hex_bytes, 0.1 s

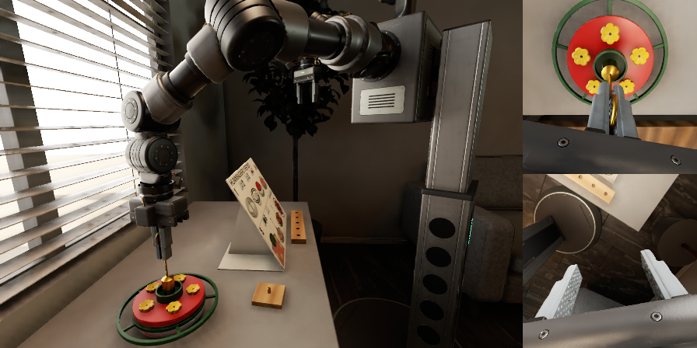R 194 -86 1059, 0 100 0, -61 0 79, 70. L -215 261 473, 0 100 0, 94 0 -34, 4. Base. Camera 410, -1 20 98, 100 3 0

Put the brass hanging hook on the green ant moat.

8008008008008008005D180080080080780A7FF9A0800800800
